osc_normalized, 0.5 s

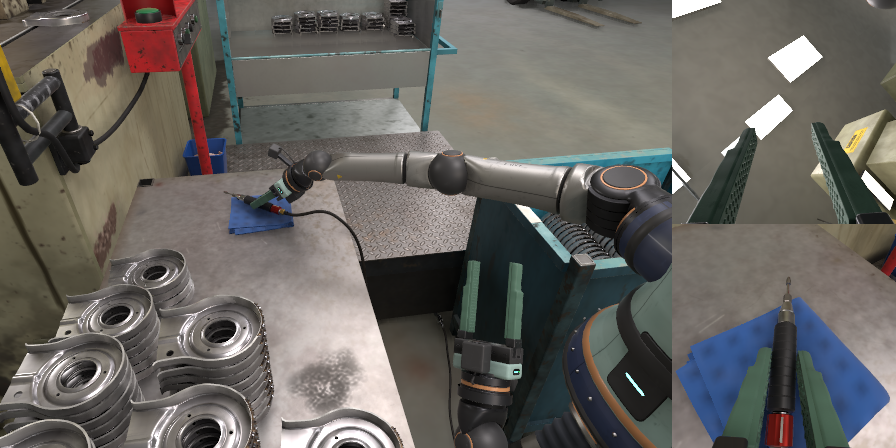R 636 -686 820, 62 -46 -64, -61 -79 -2, 23. L 306 -131 1029, -23 -66 72, 60 -68 -43, 50. Camera 596 308 1456, -13 -80 -59, -99 16 0

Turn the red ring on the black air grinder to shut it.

[-0.001, 0.001, -0.004, 0.000, 0.000, 0.000, -0.06, 0.000, 0.000, 0.000, 0.000, 0.000, 0.000, -0.25]
